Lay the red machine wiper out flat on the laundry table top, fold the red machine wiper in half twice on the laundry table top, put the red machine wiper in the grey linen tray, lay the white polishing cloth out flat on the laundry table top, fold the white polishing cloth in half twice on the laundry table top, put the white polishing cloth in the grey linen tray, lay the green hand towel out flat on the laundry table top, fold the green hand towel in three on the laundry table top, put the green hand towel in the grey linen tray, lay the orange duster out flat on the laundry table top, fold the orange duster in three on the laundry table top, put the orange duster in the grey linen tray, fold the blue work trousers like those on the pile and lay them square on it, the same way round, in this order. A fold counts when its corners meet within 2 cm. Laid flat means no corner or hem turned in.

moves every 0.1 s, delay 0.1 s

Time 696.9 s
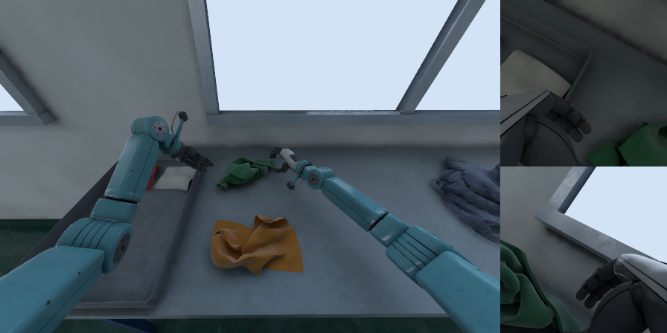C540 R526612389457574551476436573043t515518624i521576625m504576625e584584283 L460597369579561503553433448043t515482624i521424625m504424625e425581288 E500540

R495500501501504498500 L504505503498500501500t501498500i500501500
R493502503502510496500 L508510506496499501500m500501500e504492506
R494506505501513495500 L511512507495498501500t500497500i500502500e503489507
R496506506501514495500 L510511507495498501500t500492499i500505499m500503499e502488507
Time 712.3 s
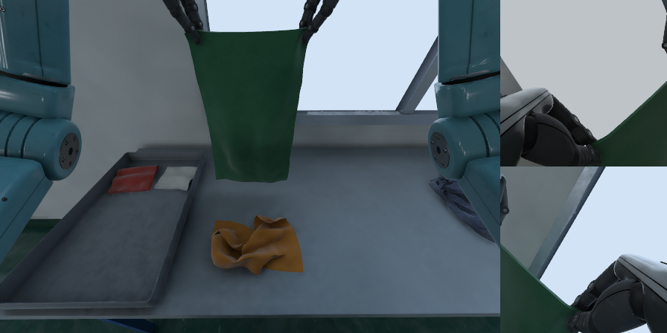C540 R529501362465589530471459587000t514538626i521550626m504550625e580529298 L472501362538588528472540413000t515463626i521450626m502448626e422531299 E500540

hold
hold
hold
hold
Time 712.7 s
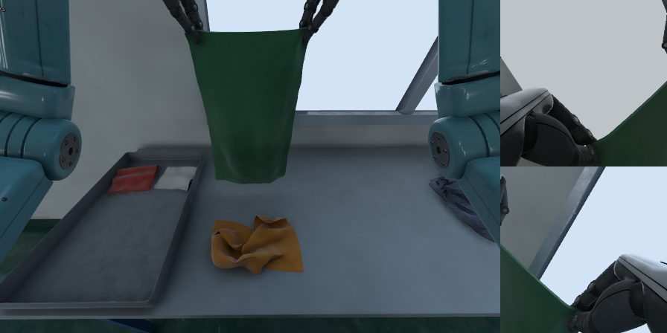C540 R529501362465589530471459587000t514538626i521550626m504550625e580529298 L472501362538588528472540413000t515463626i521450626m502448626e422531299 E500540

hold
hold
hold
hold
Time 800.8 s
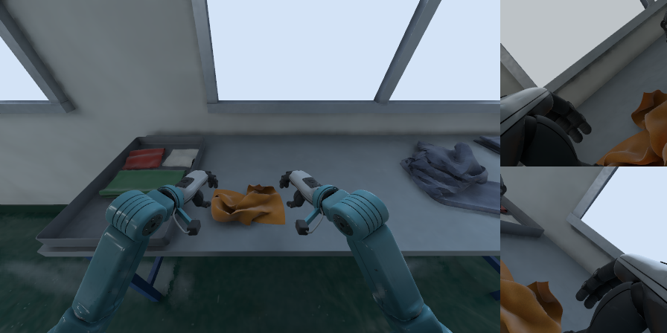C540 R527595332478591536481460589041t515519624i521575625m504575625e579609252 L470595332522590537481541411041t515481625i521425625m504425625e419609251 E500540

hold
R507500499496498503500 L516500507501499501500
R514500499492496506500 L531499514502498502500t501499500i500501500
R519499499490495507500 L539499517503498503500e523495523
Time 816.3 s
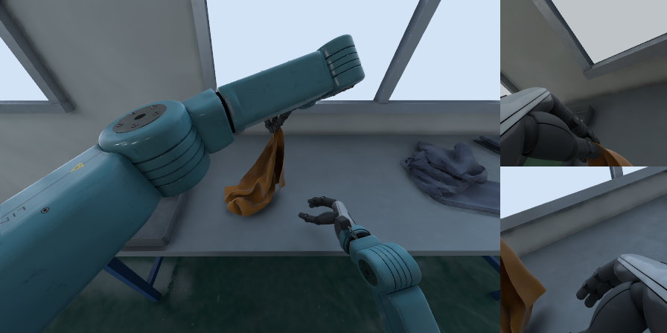C540 R543604325435553554566505575046t515516624i521577625m504577625e576614219 L517553358497597525565521427000t517456625i523448626m504454625e473528293 E500540

hold
hold
hold
hold
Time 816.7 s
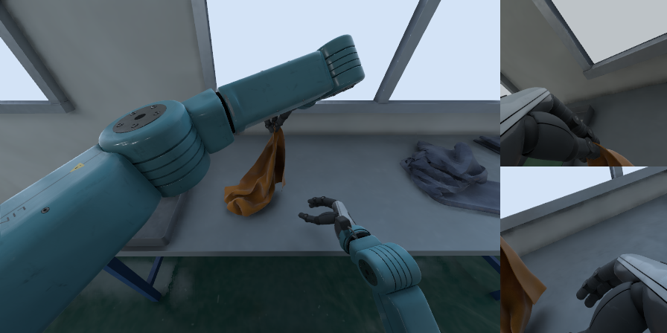C540 R543604325435553554566505575046t515516624i521577625m504577625e576614219 L517553358497597525565521427000t517456625i523448626m504454625e473528293 E500540

hold
R496500504502507502500e486502498
R491500508505514503500e472504496
R488500509507516504500e465504496
R488500510507516504500e465503497
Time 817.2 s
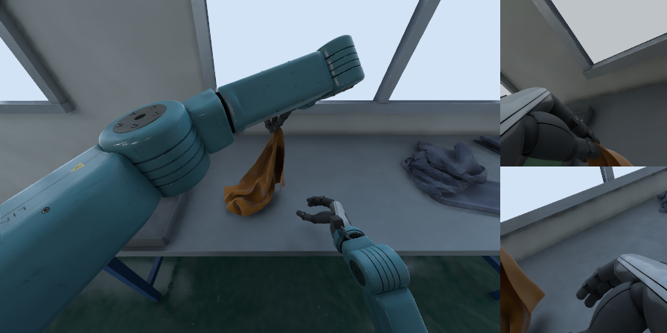C540 R541604328441548564575504566046t515516624i521577625m504577625e567616218 L517553358497597525565521427000t517456625i523448626m504454625e473528293 E500540

R488499510507517505500e464501499
R488498510507515504500e469500502
R492498506504509502500e495501507
Re523501513
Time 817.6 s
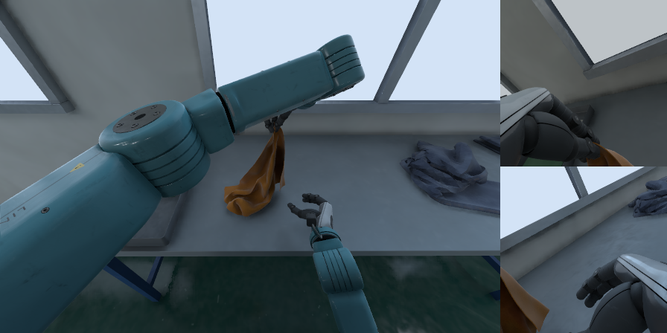C540 R537603332453539579586504550046t515516624i521577625m504577625e556616218 L517553358497597525565521427000t517456625i523448626m504454625e473528293 E500540

R501500500500501500500e538500516
Re540498519
R500500500500500500500e539496521
Re537493523
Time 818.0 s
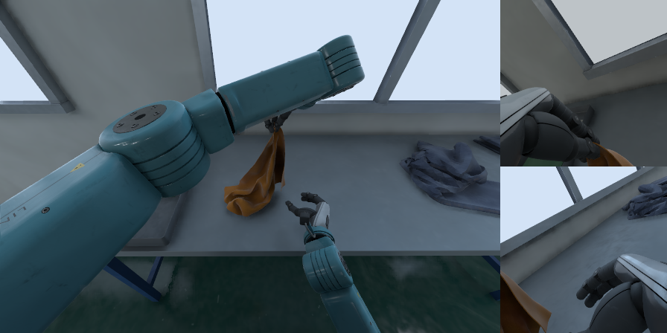C540 R536603332455538581588503547046t515516624i521577625m504577625e572615227 L517553358497597525565521427000t517456625i523448626m504454625e473528293 E500540

R499501502501501500500i500499500e527494521
R495502507504507501500t500501500e501499516
R490502511506512501500m500499500e481503516
R486502513507514501500e474502519
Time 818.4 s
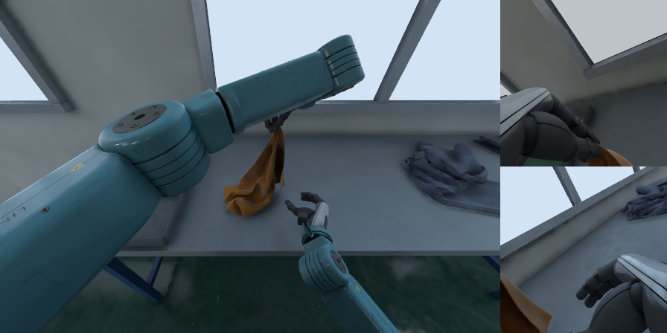C540 R536603334458535584590503543046t515516624i521577625m504577625e578614233 L517553358497597525565521427000t517456625i523448626m504454625e473528293 E500540

R487502514508514501500e474501521
R487502514508514501500e470500518
R488502512507512501500e470500515
R492500507504507501500
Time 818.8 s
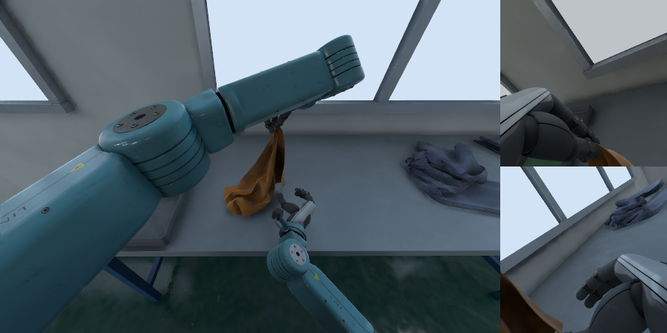C540 R531603340477525594597500524045t515517624i521577625m504576625e566615240 L517553358497597525565521427000t517456625i523448626m504454625e473528293 E500540

hold
hold
R500500500500500500500
hold
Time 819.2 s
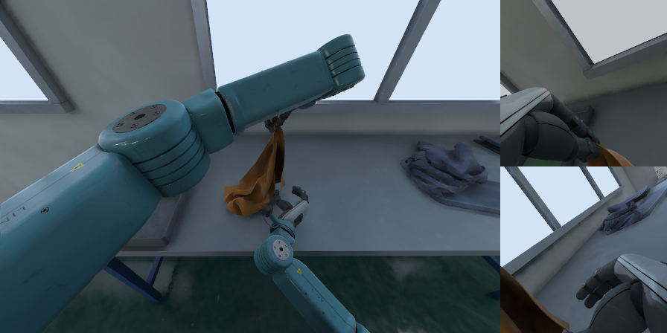C540 R529603342482521596598500518044t515517624i521577625m504576625e561614243 L517553358497597525565521427000t517456625i523448626m504454625e473528293 E500540

hold
R500503511t500501500i500499500m500499500
R499505521t500505500i500495500m500495500
R499505520i500495500m500495500
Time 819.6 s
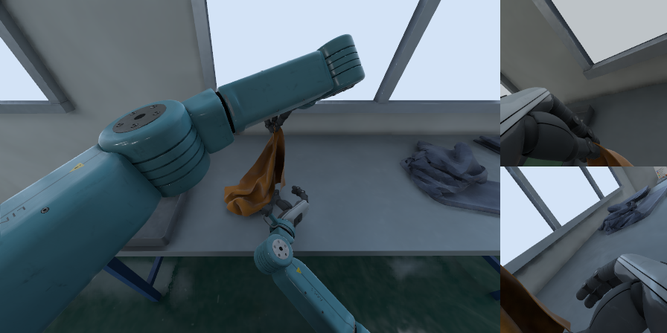C540 R529604345483521596598500518043t515518624i521576625m504576625e560614246 L517553358497597525565521427000t517456625i523448626m504454625e473528293 E500540

R500503513t500505500i500495500m500495500
R501501510t500504500i500495500m500495500
R501501509t500504500i500495500m500495500
R500501505t500504500i500496500
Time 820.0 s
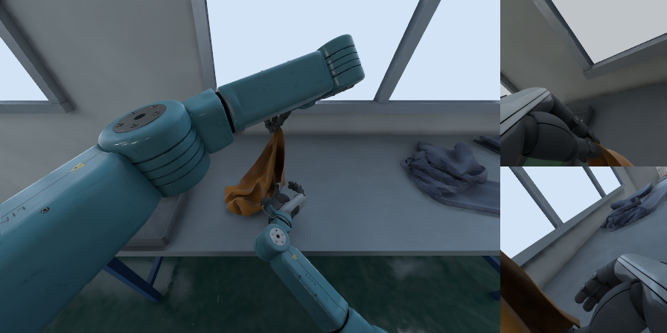C540 R529605350483521596598500518032t515523624i521570626m504570625e559613248 L517553358497597525565521427000t517456625i523448626m504454625e473528293 E500540

Rt500502500m500499500
R500500500t500508498i500494499m500497499
Rt500504500i500495500m500495500
Rt500504500i500495500
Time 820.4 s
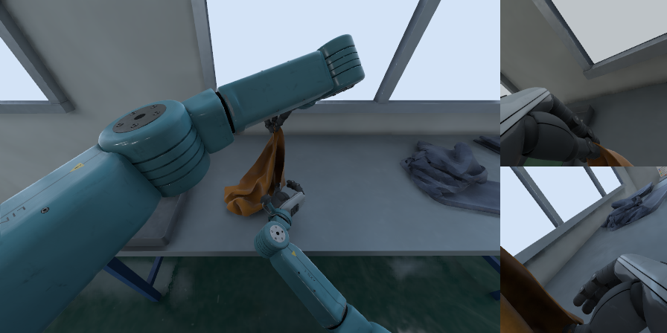C540 R529605351482521596598500518023t516527624i521565625m504566625e559613249 L517553358497597525565521427000t517456625i523448626m504454625e473528293 E500540

Rm500496500
Rt500503500
Rt500505499i500496499m500498499
Rt499501500i501500500m500499500
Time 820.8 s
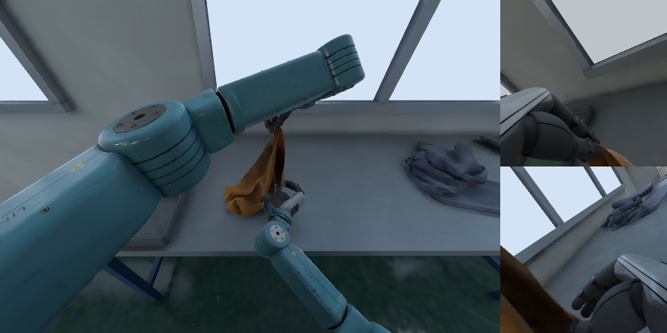C540 R529605351482521596598500518013t516532624i521560625m504560625e559613249 L517553358497597525565521427000t517456625i523448626m504454625e473528293 E500540

Rt499503500i500496500m500496500
hold
Rt500504500i500495500m500496500
Rt500504500i500495500m500496500
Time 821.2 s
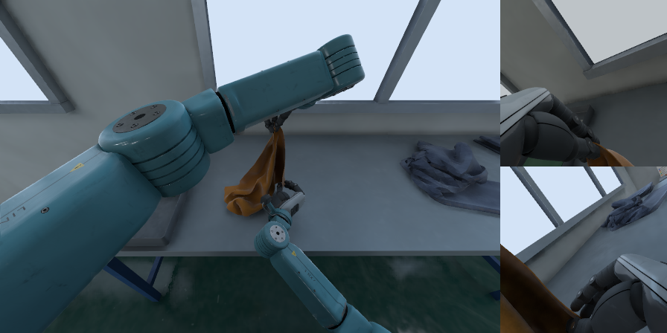C540 R529605351482521596598500518007t515535624i521557625m504557625e559613249 L517553358497597525565521427000t517456625i523448626m504454625e473528293 E500540

Ri500495500m500496500
Rt500503500i500495499m500495500
Rt500504500i500494499m500495500
Rt500505500m500495500
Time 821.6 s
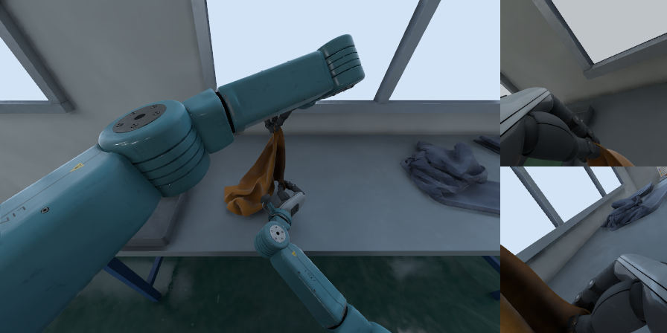C540 R529605351482521596598500518000t515537624i521552626m504553625e559613249 L517553358497597525565521427000t517456625i523448626m504454625e473528293 E500540

Rt500506500m500495500
Rt501510497i499493497m500497498
Rt502521492i498486494m500493496
Rt504532486i497479490m501490494
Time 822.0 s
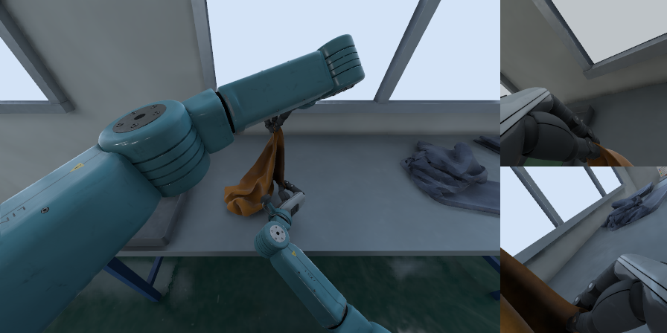C540 R529605351482521596598500518000t515537626i522551626m504549626e559613249 L517553358497597525565521427000t517456625i523448626m504454625e473528293 E500540

R503498499498497499500t504533485i497480490m501490495
R509495498496492498500
R514492497494487498500i497480490
R515491496493486498500e537497496
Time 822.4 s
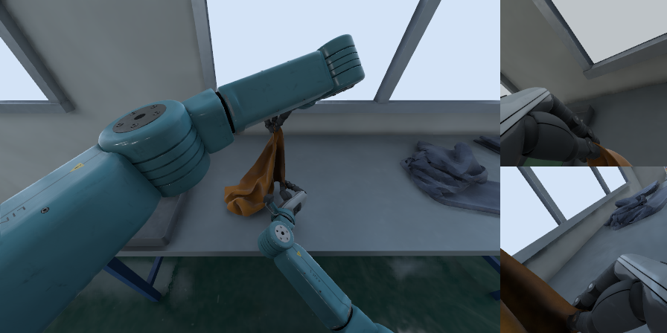C540 R532604351476525594597499525000t516539625i521549625m506549625e566613247 L517553358497597525565521427000t517456625i523448626m504454625e473528293 E500540

R511492496495489499500
R506496498498494499500
hold
hold
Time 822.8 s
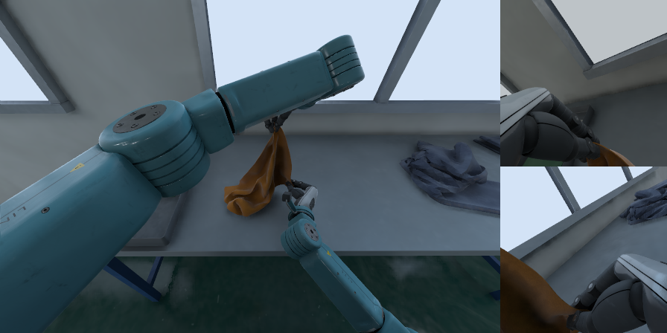C540 R535602349464531588593500538000t516539625i522549625m506549626e574612247 L517553358497597525565521427000t517456625i523448626m504454625e473528293 E500540

hold
hold
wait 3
R502488501496495497500 L493494500501505499500
R504477502493489493500 L486488499502511499500e461491514
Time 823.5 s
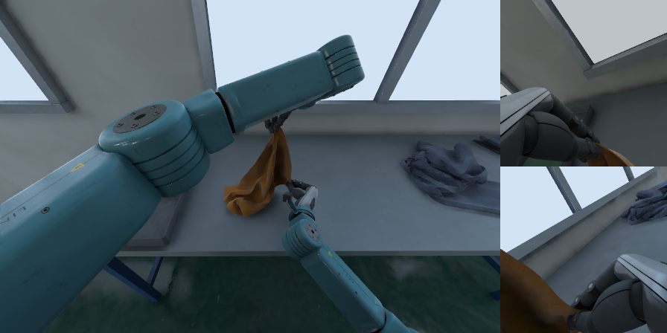C540 R535602349464532588592500538000t516539625i522549625m506549626e574612247 L517553358497597525565521427000t517456625i523448626m504454625e473528293 E500540

R504472503491487491500 L481485499503513499500e454485514
R503472502491487491500 L482485498503513499500e457484509
R502474502491487491500 L484486499502514499500e458486505
R501472502492486491500 L484484499502514499500e461484502
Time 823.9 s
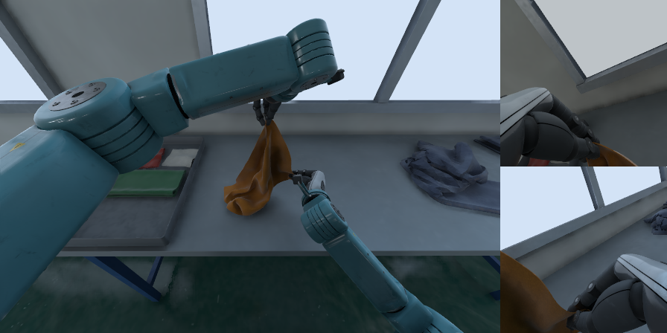C540 R536591350454547575583494555000t516539625i522549625m506549626e582608254 L510547358503596529550524417000t517456625i523448626m504454625e456524298 E500540

R501473502492486490500 L483487499502513499500e462490501
R502472504492487490500 L483486500502513499500
R501470504494488490500 L483485500502513499500
R498471504496488489500 L483487500502512499500
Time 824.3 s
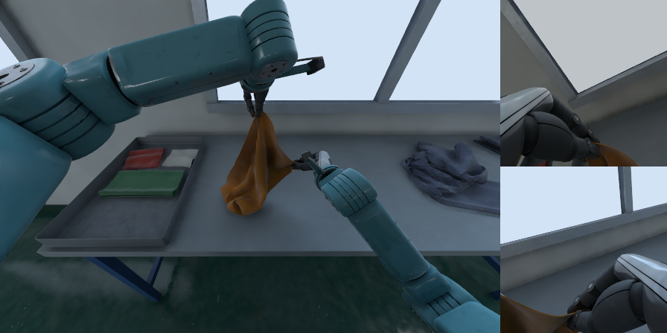C540 R536580350449561560570490570000t515540625i522549625m506549626e589598266 L503541358510594531533526410000t516456625i523448626m504453625e440519298 E500540

R497471507497489488500 L483488502502511499500
R497471508497489488500 L483487503502511498500e472506498
R496471507498489488500 L482487503503511498500
R496470506498489488500 L481487503503510499500
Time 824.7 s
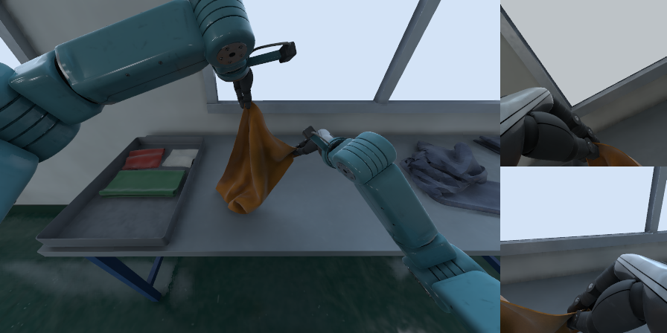C540 R535568353451573549555483582000t515540625i522549625m507549626e591588277 L497536359518593532519529406000t516456625i523449626m504453625e427520298 E500540

R495471506498490489500 L482487502503510499500
R495471507498490489500 L483487502502511499500
R496470506498489488500 L483488503502511499500
R496469506498489488500 L483487503503511499500
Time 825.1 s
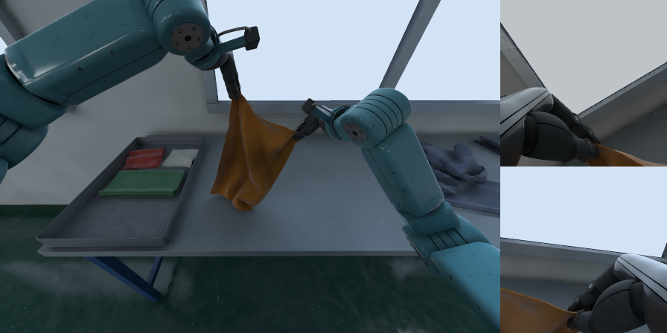C540 R533555355459583538536477590000t515540625i522549625m507549626e589573288 L488529360525591533503533406000t516456625i523449626m504453625e414522295 E500540

R493464507501489488500 L483486503503511499500
R490459508505489487500e494463516 L483484503503510499500
R490457509507488486500 L482484504504510498500
R491457510507488487500 L483483504504510498500
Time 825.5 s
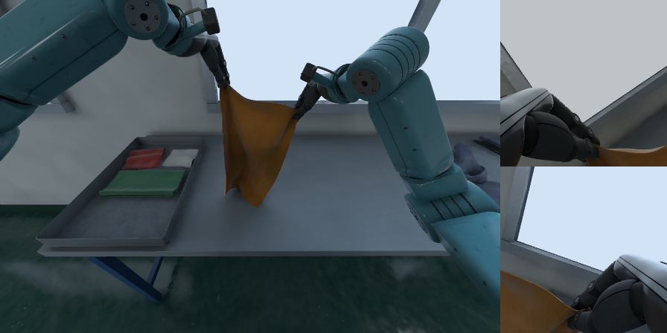C540 R531541358468588536519469593000t515540625i522549625m506549626e587562294 L483524361530590533491537408000t516456625i523449626m503453625e408523293 E500540

R490457510507488487500 L483484505504510499500
R490456510507488487500 L483485504504509499500
R491456509507489487500 L483485504504509498500
R491459508507489488500 L484485503504509498500
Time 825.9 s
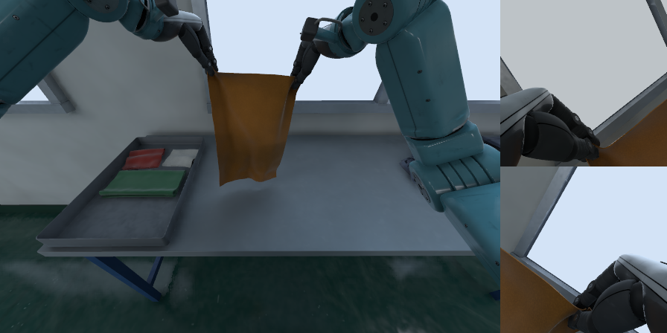C540 R527523362479589540495459591000t515541625i522549625m506549626e583546298 L475517363536587533479543412000t516456625i523449626m503453625e402525290 E500540

R495474505505493492500 L490490502503506499500
hold
R501500500t504530486
hold
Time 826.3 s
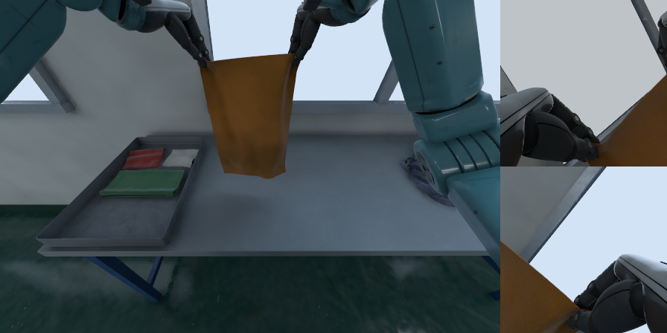C540 R526514364484589543484455588000t515541625i522549625m506550626e579537299 L472514363540585533473546415000t515456625i523449626m503453625e400526289 E500540

hold
hold
L500500500
R500500500
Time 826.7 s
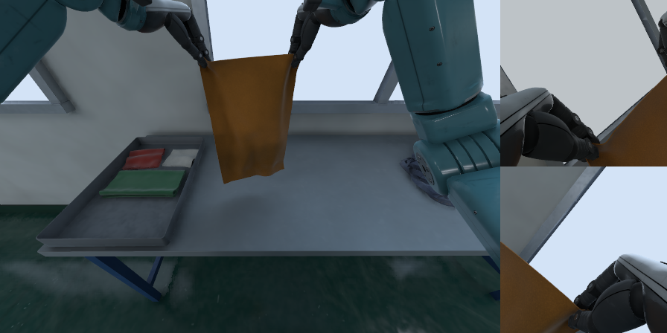C540 R526514364484589543484454588000t515541625i522549625m506550626e580537299 L472514363540585533473546415000t515456625i523449626m503453625e400526289 E500540

hold
hold
hold
hold
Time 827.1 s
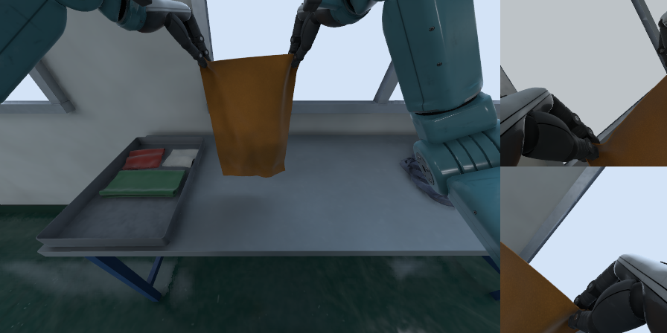C540 R526514364484589543484454588000t515541625i522549625m506550626e580537299 L472514363540585533473546415000t515456625i523449626m503453625e400526289 E500540

hold
hold
hold
hold
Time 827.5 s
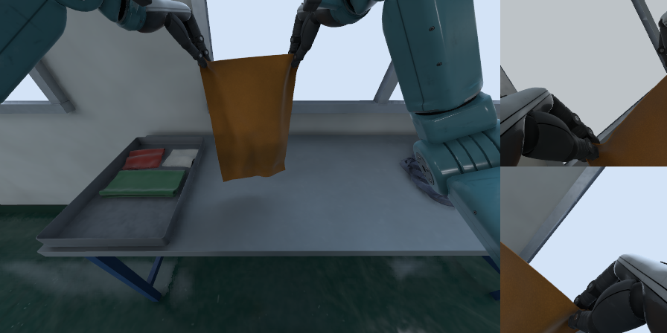C540 R525514364484589543484454588000t515541625i522549625m506550626e579537299 L472514363540585533473546415000t515456625i523449626m503453625e400526289 E500540

hold
hold
hold
hold
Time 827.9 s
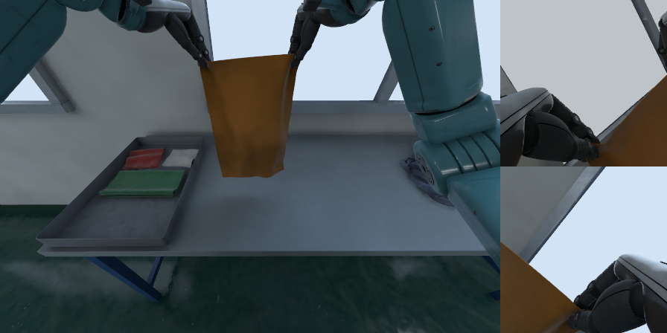C540 R525514364484589543484454588000t515541625i522549625m506550626e579537299 L472514363540585533473546415000t515456625i523449626m503453625e400526289 E500540

hold
hold
hold
hold
